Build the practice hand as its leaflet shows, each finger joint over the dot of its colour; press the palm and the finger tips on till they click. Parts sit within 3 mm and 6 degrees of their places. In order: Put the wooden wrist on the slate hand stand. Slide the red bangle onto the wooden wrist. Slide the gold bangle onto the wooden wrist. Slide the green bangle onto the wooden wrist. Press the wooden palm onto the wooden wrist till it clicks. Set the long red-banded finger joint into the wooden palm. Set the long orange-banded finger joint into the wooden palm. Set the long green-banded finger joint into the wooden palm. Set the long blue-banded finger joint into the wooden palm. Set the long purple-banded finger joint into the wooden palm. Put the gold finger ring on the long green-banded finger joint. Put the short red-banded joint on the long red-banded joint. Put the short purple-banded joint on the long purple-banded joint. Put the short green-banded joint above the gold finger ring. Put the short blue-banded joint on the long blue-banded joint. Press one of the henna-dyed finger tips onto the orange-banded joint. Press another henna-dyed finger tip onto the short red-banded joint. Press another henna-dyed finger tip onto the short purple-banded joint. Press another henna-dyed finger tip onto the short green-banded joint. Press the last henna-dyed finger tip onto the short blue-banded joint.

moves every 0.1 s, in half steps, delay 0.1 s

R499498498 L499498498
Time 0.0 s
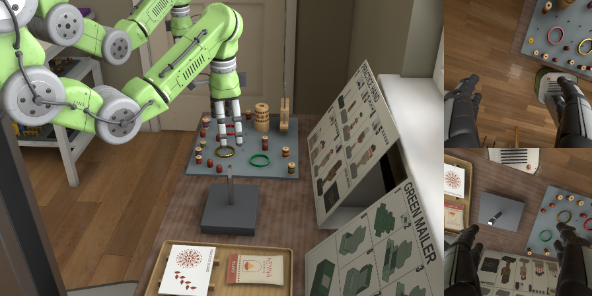C533 R497641495500600499485501599126t518426647i518574647m482574647r482426647e441606450 L466641608500600500515500401126t518574647i518426647m482426647r482574647e420606552

B501502499
B502508496
B505517491
B508526487
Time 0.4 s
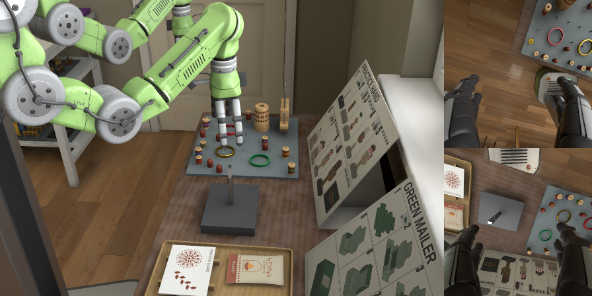C533 R498641496500600500486500599126t518426647i518574647m482574647r482426647e441606451 L467640608500600500514500401126t518574647i518426647m482426647r482574647e421606553

B510534484
B512540480
B515546477
B516550475
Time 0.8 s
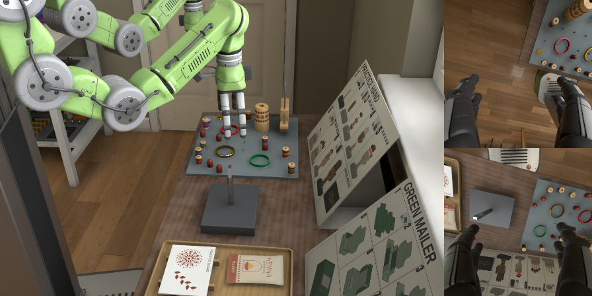C533 R501641506500600499491501600126t518426647i518574647m482574647r482426647e443606463 L477641620500600500508500400126t518574647i518426647m482426647r482574647e427606565

B517554473
B518556471
B518557471
B518557471
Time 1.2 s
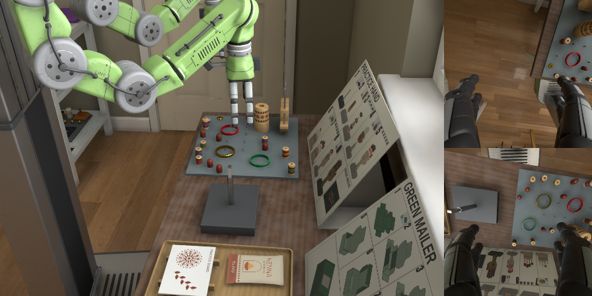C533 R508641521500600499500501600126t518426647i518574647m482574647r482426647e446606482 L494641637500600500500500400126t518574647i518426647m482426647r482574647e439606586

B518555472
B517553473
B515549476
B513543478
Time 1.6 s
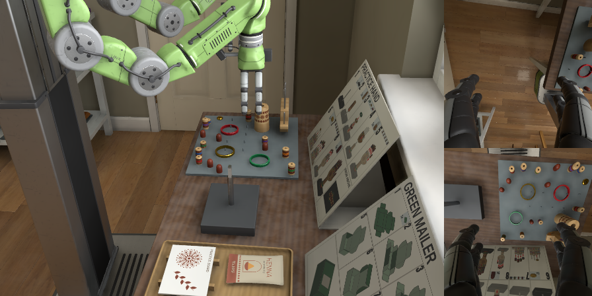C533 R517641536499600499508501600126t518426647i518574647m482574647r482426647e451606502 L512641652500600500492500400126t518574647i518426647m482426647r482574647e452606606

B511537481
B509530485
B507522489
B504514493
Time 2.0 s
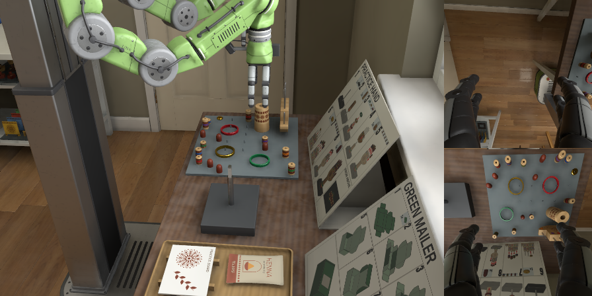C533 R522641544499600499513501599126t518426647i518574647m482574647r482426647e455606515 L523641661500600500486500401126t518574647i518426647m482426647r482574647e463606618

hold
hold
hold
R487496495 L497496497500510500500t500494500i500506500m500506500r500494500 B500500500
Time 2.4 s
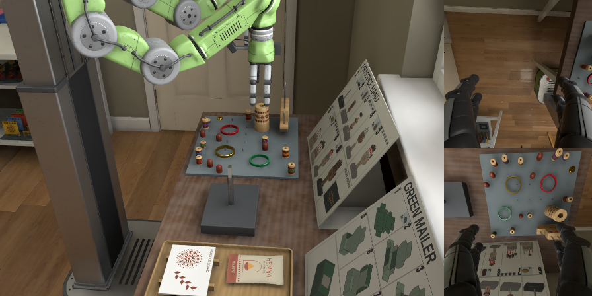C533 R523641545500600500514501599126t518426647i518574647m482574647r482426647e456606518 L525641661500600500486500401126t518574647i518426647m482426647r482574647e465606621

R477494492 L501498498500522500500t500489500i500511500m500511500r500489500
R464490480500502500500 L502500494500534500500t500489500i500512500m500512500r500488500
R453486465500506500500 L499498487500546500500t500491500i500511500m500511500r500489500
R465488435500514500500 L497494481500558500500t500494500i500511500m500511500r500489500
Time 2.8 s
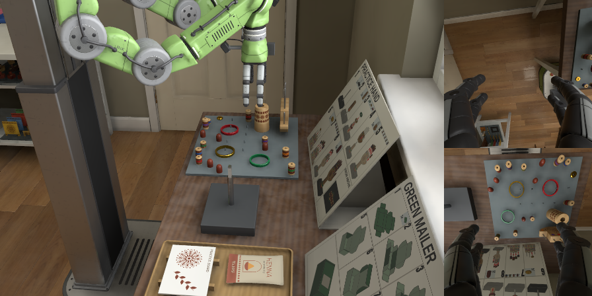C533 R517639542500600500515500599126t518426647i518574647m482574647r482426647e451605516 L526641661500600500466500406108t518562647i518438647m482438647r482562647e465605621

R486492410499522502500 L498492477500566500500t500495500i500511500m500511500r500489500
R505496396499528502500 L499494473500570500500t500495500i500511500m500511500r500489500
R514498390500532500500 L502496469500572500500t500493500i500511500m500511500r500489500
R513500388500534500500 L502496468500572500500t500492500i500511500m500511500r500489500
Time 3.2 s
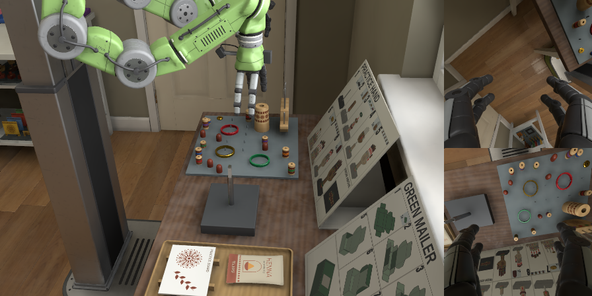C533 R515638523500600500532500595126t518426647i518574647m482574647r482426647e445603509 L525640656500600500425500434088t518555647i518451647m482451647r482549647e464603619

R507500386498534501500 L501494463498572499500t500491500i500512500m500512500r500488500
R499500386498534501500 L500492459498572499500t500491500i500505500m500505500r500495500
R493500384498534499500 L499490456500572500500t500491500i500505500m500505500r500495500
R486500387498534499500 L501492455500572500500t500492500
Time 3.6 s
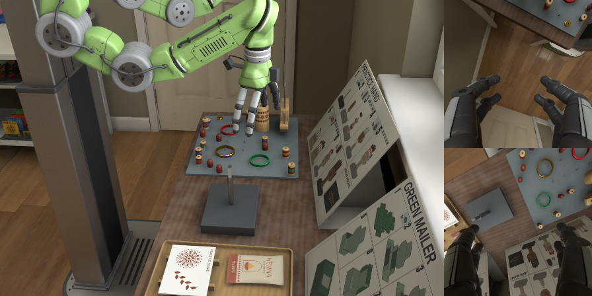C533 R517638498499600501555500583126t518426647i518574647m482574647r482426647e445603503 L526639647500600500401500483066t518544647i518462647m482462647r482538647e461601615

R479498389498534499500 L503492455500570500500t500499499i500505499m500505499r500495499
R473500392498534499500 L501492455500570500500t500490498i500518496m500518496r500482496
R466500392498534499500 L501492457498572499500t500496500i500501500m500501500r500499500
R459500394498534501500 L501494457498572499500t500491499i500508499m500508499r500492499
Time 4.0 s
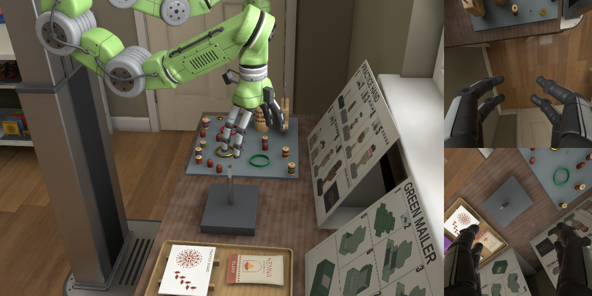C533 R512638474499600501575500566126t518426647i518574647m482574647r482426647e444603497 L527637637500600500407500537046t518535646i518473645m482473645r482527645e459599611

R455498397498534501500 L501494457500572500500t500501501i500491502m500491502r500509502
R445498401498534499500 L501492457500572500500
R438500405498534499500 L501492457500572500500i500493501m500493501r500507501
R433500410498532501500 L503492457500572500500
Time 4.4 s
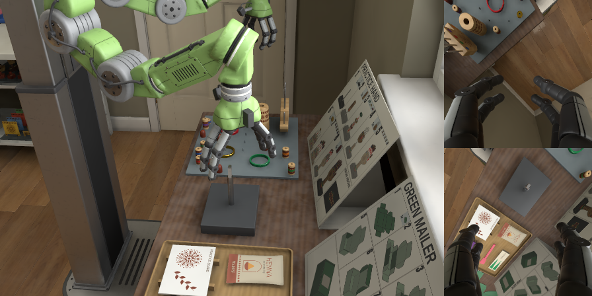C533 R502638452500600501589500545126t518426647i518574647m482574647r482426647e442603491 L528636628500600500440500580051t518534647i518467647m482467647r482533647e457596608

R428498413499532502500 L503492457499570502500
R423500416499534502500 L501494457499570502500
R419500421498534501500e491502487 L500494459498572499500e490476489
R413500428498534501500e490504489 L500492459498572499500e492480490
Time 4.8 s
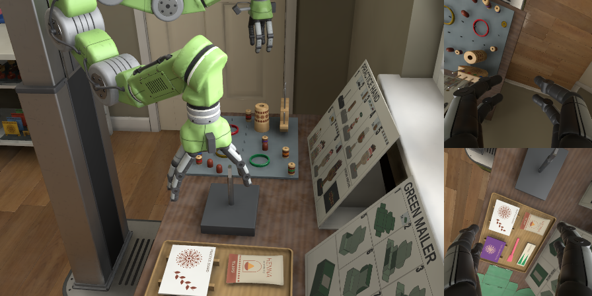C533 R486638433499600502598500521126t518426647i518574647m482574647r482426647e438603486 L529635618499600501490499600053t518534647i518465647m482465647r482535647e456593605

R408498435498534499500 L500492459498572499500e498492491
R404500440498534499500 L500494459500572500500e500502492
R403498446499532502500e488504491 L500492459500572500500e500500492
R398498455499532502500 L499492458498572499500e500500492
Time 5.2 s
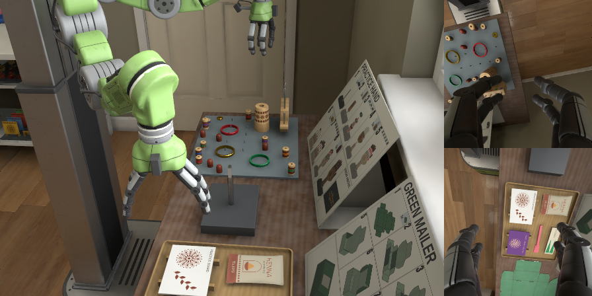C533 R466638418500600501600500496126t518426647i518574647m482574647r482426647e433603482 L529633609499600501544499590053t518534647i518465647m482465647r482535647e455590603

R397498461499534502500 L499492458498570499500e500498492
R404498471499530502500e487502495 L497494458500570500500e500500492
R419498479499524502500 L497494458500572500500
R441498487499518502500 L496496460498572499500e500500492
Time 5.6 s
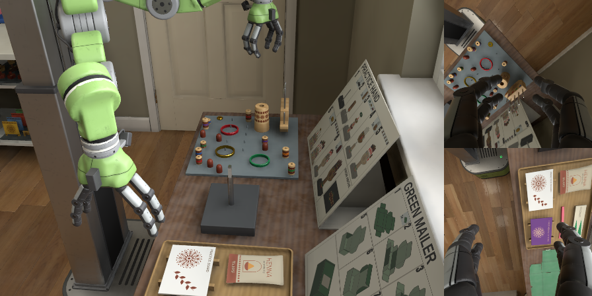C533 R445638410500600501596500473126t518426647i518574647m482574647r482426647e428603479 L528632599500600501584500554053t518534647i518465647m482465647r482535647e455590601

R465498493499512502500 L496496462498572499500e500502492
R484498500 L495496466500572500500e500502492
L494496467500572500500e500498494
L493496471498572499500e500500494
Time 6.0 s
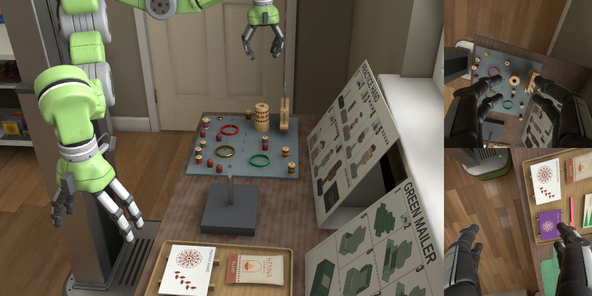C533 R439638408500600501594501466126t518426647i518574647m482574647r482426647e426603479 L528631591500600501600500502053t518534647i518465647m482465647r482535647e455590599

L494496474498572499500e499498496
L494496476500572500500e500498494
L493496478500572500500e501500496
L493498480498572499500e501504496
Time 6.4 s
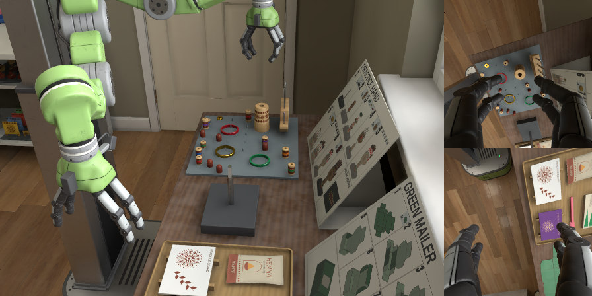C533 R439638409499600501594501466126t518426647i518574647m482574647r482426647e426603479 L527631585500600501586500450053t518534647i518465647m482465647r482535647e454590598

L494498484498570499500e501500496
L495498486500562500500e501500496
L496498491500550500500e503500497
L496498493500538500500
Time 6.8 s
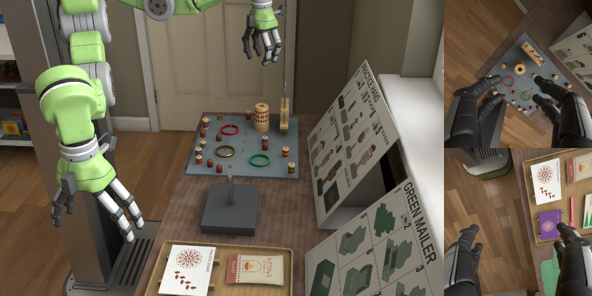C533 R439638409499600501594501466126t518426647i518574647m482574647r482426647e426603479 L526630581500600501552500415053t518534647i518465647m482465647r482535647e454590597

L496498493498528499500
L497500495498514499500
L498500499
L498498501500500500500
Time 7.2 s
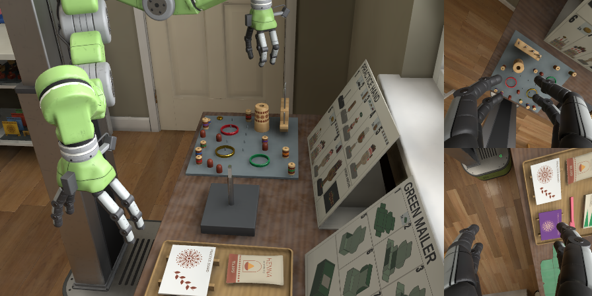C533 R439638409499600501594501466126t518426647i518574647m482574647r482426647e426603479 L526630579501600500537500407053t518534647i518465647m482465647r482535647e454590597

L498498501
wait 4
R497498503 L497498503
L497498505
hold
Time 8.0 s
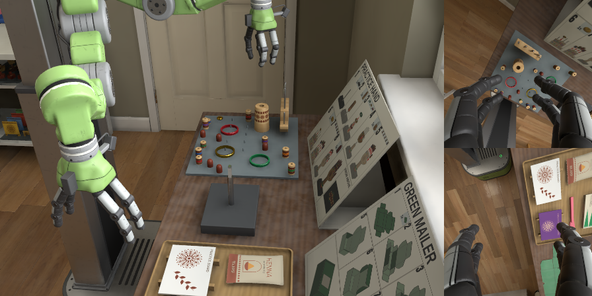C533 R439638409499600501594501466126t518426647i518574647m482574647r482426647e426603479 L526630579500600500537500407053t518534647i518465647m482465647r482535647e454590597

Re498464516
R498498501
Re496464515
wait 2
R497502503 L498504501
R497514503e499514502 L498516501e500514500
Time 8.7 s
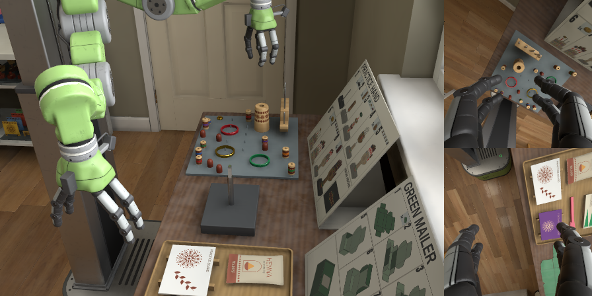C533 R438638409499600501594501466126t518426647i518574647m482574647r482426647e426603479 L526630580500600500537500407053t518534647i518465647m482465647r482535647e454589597

R498530501e499530502 L498530501e500530500
R498542501e499542502 L499542502e500542500
R499548502e499550502 L499550502e500548500
R499546502e500548500 L498546501e500546500
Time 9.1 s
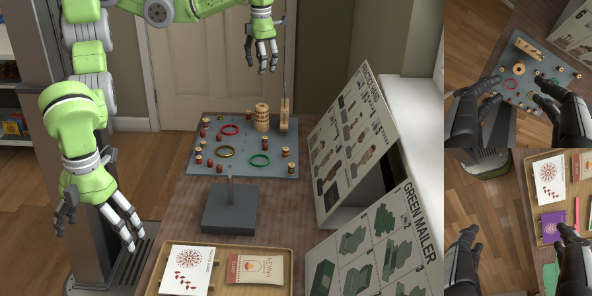C533 R438646409499600502594501466126t518426647i518574647m482574647r482426647e426609479 L526638579500600500537500407053t518534647i518465647m482465647r482535647e454595597

R499540502e500544500 L497540503e500542500
R498540501e500542500 L497542503e502542501
R498542501e499542502 L498542501e502544501
R499538502e499540502 L499538502e502540499
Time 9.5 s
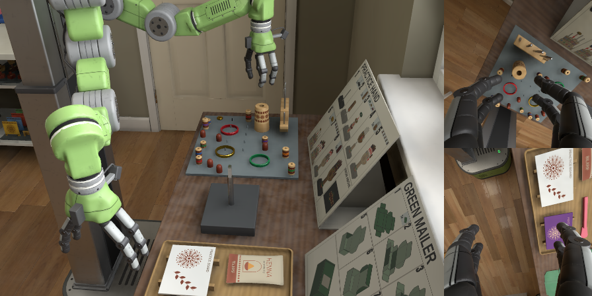C533 R438656409499600501594501466126t518426647i518574647m482574647r482426647e426619479 L525648580500600500537500407053t518534647i518465647m482465647r482535647e454605597

R499526502e500532500 L499528502e504532499
R498510501e499516498 Le502516499
Re500504500
hold
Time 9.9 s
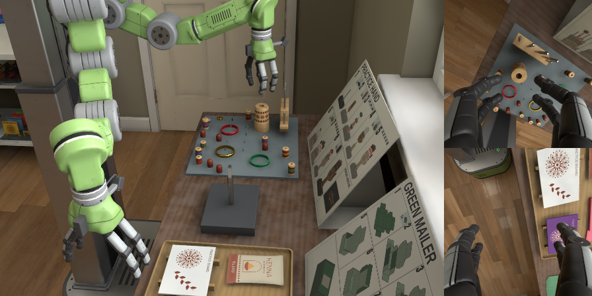C533 R438661409499600501594501466126t518426647i518574647m482574647r482426647e426625479 L526653579500600500537500407053t518534647i518465647m482465647r482535647e454612597

hold
hold
L499510502t500499500i500501500m500501500r500499500
L498524499t500496499i500506499m500506499r500494499
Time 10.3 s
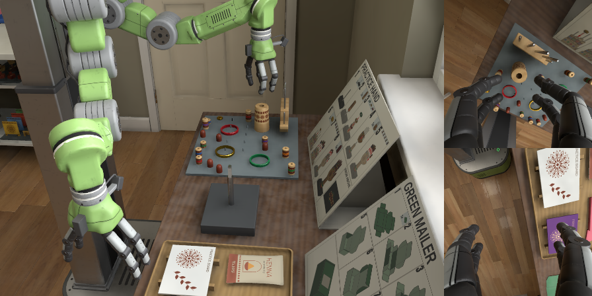C533 R438661409500600501594501466126t518426647i518574647m482574647r482426647e426625479 L526653580501600500537500407053t518534647i518465647m482465647r482535647e454612597

L498544499t500499500i500502500m500502500r500498500
L500558500
L498560499
L498554499i500499500m500499500r500501500
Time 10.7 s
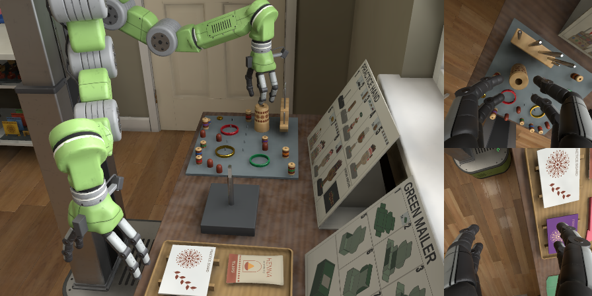C533 R438661409499600501594501466126t518426647i518574647m482574647r482426647e426625479 L526663579500600500537500407049t518533647i518468647m482468647r482532647e453617597

L498546501
L499536504
L499522502
L499514502
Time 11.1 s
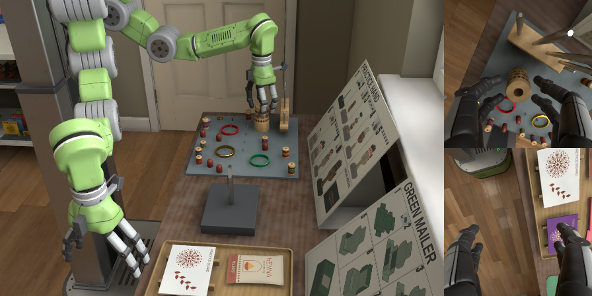C533 R438661409499600501594501466126t518426647i518574647m482574647r482426647e426625479 L526673579500600500537500407050t518533647i518467647m482467647r482533647e452622597

hold
hold
hold
Lt500497500i500503500m500503500r500497500
Lt500495500i500505500m500505500r500495500
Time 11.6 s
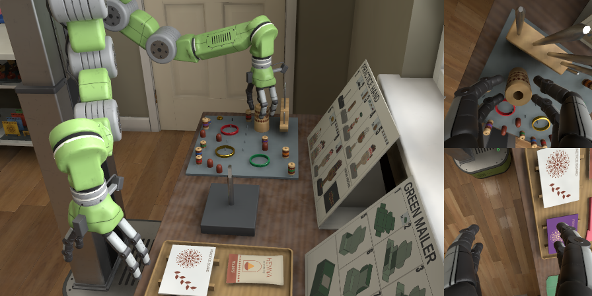C533 R438661409499600501594501466126t518426647i518574647m482574647r482426647e426625479 L526674579500600500537500407050t518533647i518467647m482467647r482533647e452623597

Lt500495500i500505500m500505500r500495500
Lt500495500i500505500m500505500r500495500
Lt500495500i500505500m500505500r500495500
Lt500495500i500505500m500505500r500495500
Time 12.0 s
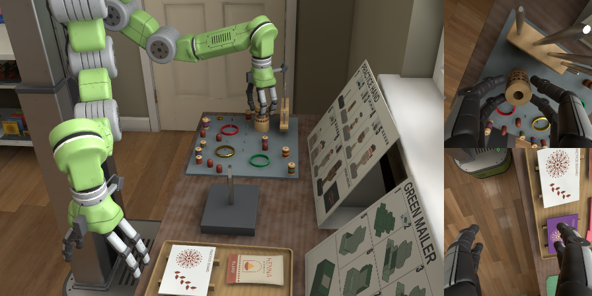C533 R438661409499600501594501466126t518426647i518574647m482574647r482426647e426625479 L526674579500600500537500407038t518527647i518473647m482473647r482527647e452623597

Lt500495500i500505500m500505500r500495500
Lt500495500i500505500m500505500r500495500
Lt500499500i500505500m500505500r500495500
Li500501500m500500499r500495500
L498500501t500489496i500515495m500515495r500486495
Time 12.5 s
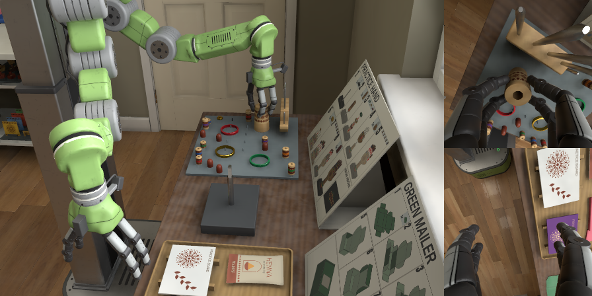C533 R438661409499600501594501466126t518426647i518574647m482574647r482426647e426625479 L526674579501600500537500407028t518522647i518478647m482478647r482522647e452623597

Lt500478491i500528487m500528487r500473487
Lt500478491i500529487m500529487r500472487
Lt499481492m500527488
hold
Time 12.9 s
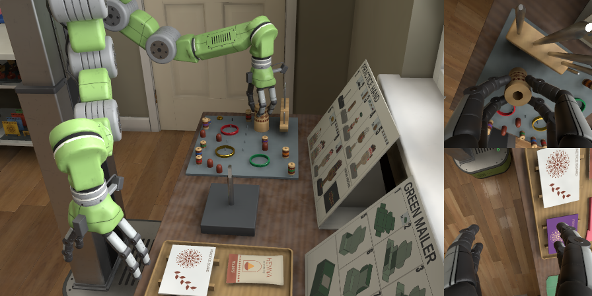C533 R438661409499600501594501466126t518426647i518574647m482574647r482426647e426625479 L526674579500600500537500407021t519518646i518481646m482481646r482519646e452623597

hold
L498490501
L499478502
L499462502
L499446502
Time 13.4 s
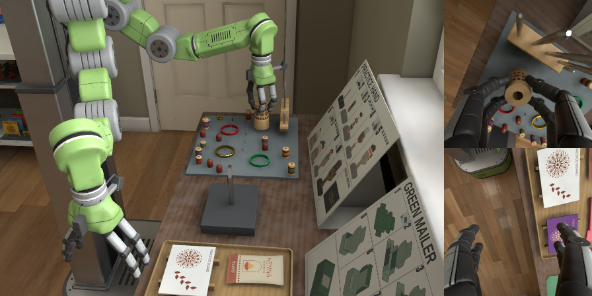C533 R438661409499600501594501466126t518426647i518574647m482574647r482426647e426625479 L526671579501600500537500407021t519518646i518481646m482481646r482519646e452622597

L499428502t499480491i500531485m500530486r500470485
L499416502t499477489i500534482m500534483r500467482
L498416501t499475487i500537479m500537480r500463479
L498424499
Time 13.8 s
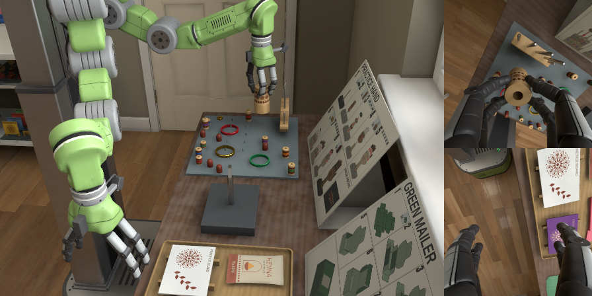C533 R438661409499600501594501466126t518426647i518574647m482574647r482426647e426625479 L526655579501600500537500407021t519518646i518481646m482481645r482518646e454615597

L499442496t499475488e514468495
L497460489
L492482467499496502500
L487496445499490502500
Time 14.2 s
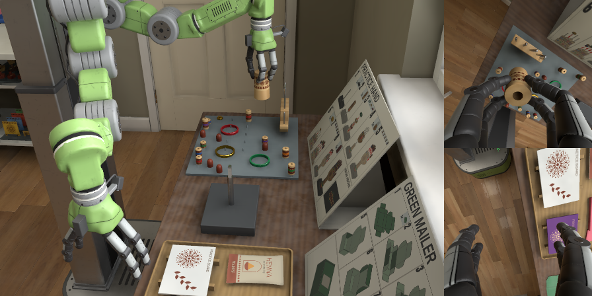C533 R438661409499600501594501466126t518426647i518574647m482574647r482426647e426625479 L526644577501600500538500407020t520517645i518481646m482481645r482518646e455608596

L480500425500484500500
L474498410500478500500
L472494402500472500500
L471492399498468499500
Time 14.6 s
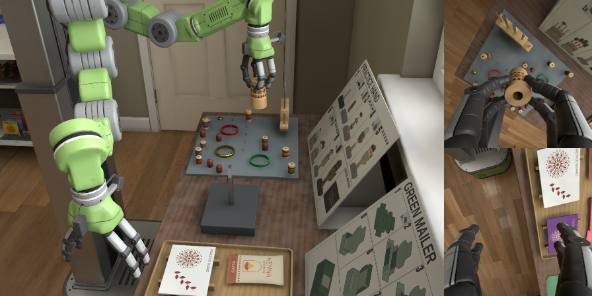C533 R438661409499600501594501466126t518426647i518574647m482574647r482426647e426625479 L521644559500600501550501413020t520517645i518481646m482481645r482518646e457608592

L469490399498466499500
L467488398498466499500
L468486401498466499500
L468484401498466499500
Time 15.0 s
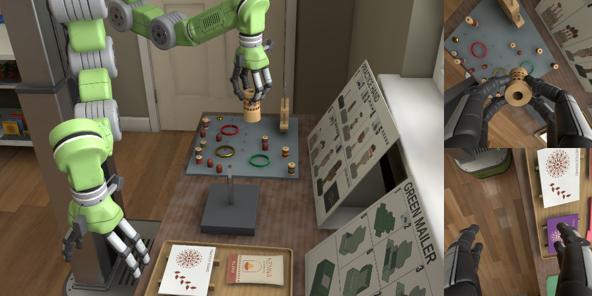C533 R438661409499600501594501466126t518426647i518574647m482574647r482426647e426625479 L515642536500600501570501429020t520517645i518481646m482481645r482518646e459607583

L471486399498466499500i501537479m501536480r501463479
L473488398498464499500i501537479m501536480r501464479
L471488397498464499500i501537479m501536480r501464479
L469486399496466499500i501537479m501536480r501464479
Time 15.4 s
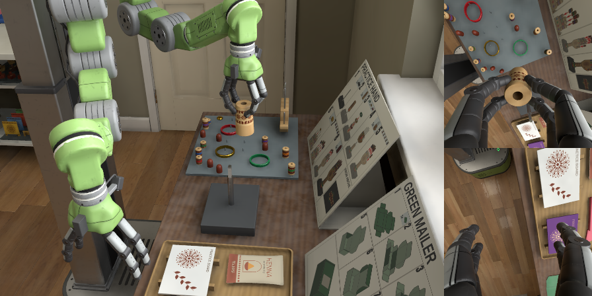C533 R438661409499600501594501466126t518426647i518574647m482574647r482426647e426625479 L508640513500600502587501450020t520517645i518481646m482481645r482518646e462605570

L468486401496466499500t497477489i501537480m501536481r501464480
L471488404496466499500i502537480m502536481r502464480
L473492412498470499500i502537479m502536480r502464479
L477494422498476499500i502537479m502536480r502464479
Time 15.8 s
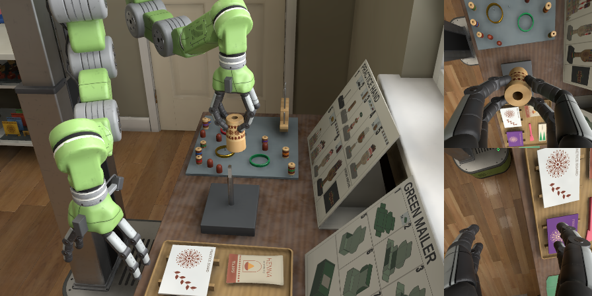C533 R438661409499600501594501466126t518426647i518574647m482574647r482426647e426625479 L502638491500600502596500473020t520517645i518481646m482481646r482518646e465603555

L482496435496482499500i502537479m502536480r502464479
L484498450496488499500i502537479m502536480r502464479
L489500470496494499500i502537479m502536480r502464479
L497498487i502537479m502536480r502464479
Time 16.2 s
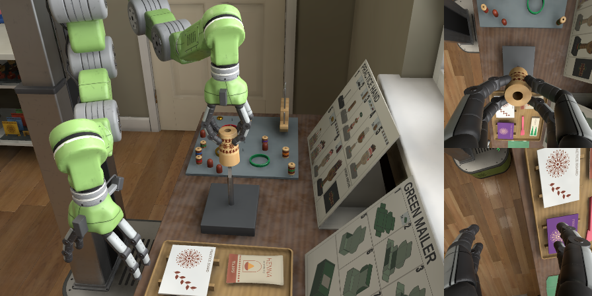C533 R438661409499600501594501466126t518426647i518574647m482574647r482426647e426625479 L498638478500600501599500485020t519517645i518481646m482481646r482518645e465601543

Li502537479m502536480r502464479
L499498502i502537479m502536480r502464479
Li502537479m502536480r502464479
Li502537479m502536480r502464479
